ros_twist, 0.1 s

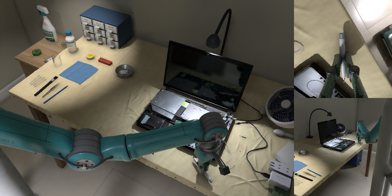R 741 -600 27, -3 -4 -100, -84 54 0, 9. Camera 226 -651 878, 61 34 -71, 49 -87 0

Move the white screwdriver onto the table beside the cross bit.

twist: {linear: {x: -0.006, y: 0.000, z: -0.038}, angular: {x: 0.00, y: 0.00, z: 0.00}}
gripper: {position: 0.007}
